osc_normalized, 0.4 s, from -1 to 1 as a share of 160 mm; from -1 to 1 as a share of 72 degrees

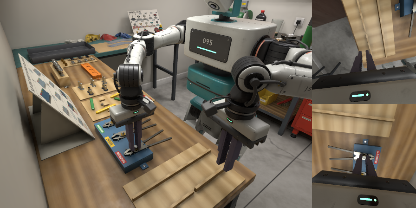R 539 74 55, 0 -1 -100, 100 -4 0, 13. L 402 327 113, 0 0 -100, -13 -99 0, 15. Base. Camera 763 508 521, -50 -69 -53, -81 58 1

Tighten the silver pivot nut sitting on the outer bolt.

[-0.002, 0.000, -0.007, 0.000, 0.001, -0.645, 1.00, 0.000, 0.000, 0.000, 0.000, 0.000, 0.000, 0.76, 0.000, 0.000, 0.000]
